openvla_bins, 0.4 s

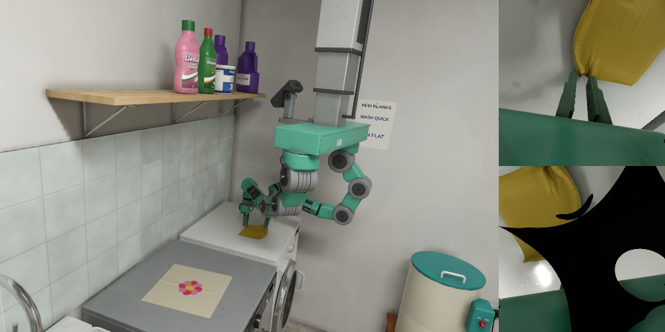R 91 362 1899, -25 92 30, 33 -21 92, 3. L -25 352 1926, -11 98 19, -33 14 -93, 18. Base. Camera 841, 8 -96 -25

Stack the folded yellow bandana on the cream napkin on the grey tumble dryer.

128 128 128 128 128 128 3 127 133 129 128 128 128 44 128 128 128
